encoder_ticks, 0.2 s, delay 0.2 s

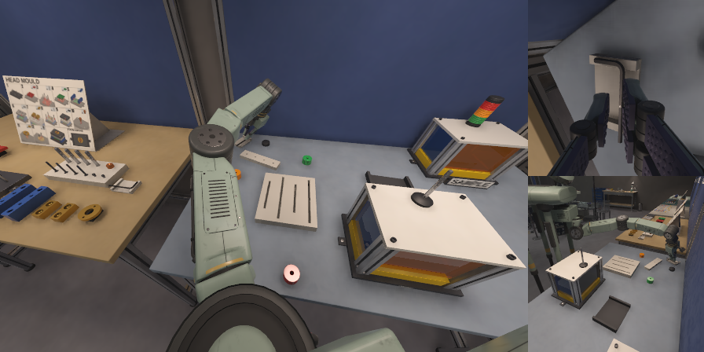R joints -7 102 100 51 104 86 8, 963 -142 57, 40 30 -87, -69 -53 -50, 12. Torso joints 618. Base. Camera 235 -22 501, 69 -19 -70, -27 -96 0
1973,3212,3181,2626,3231,3023,2143,12,618,0,0,2048

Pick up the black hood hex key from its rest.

1959,3190,3190,2636,3242,2994,2146,12,618,0,0,2048
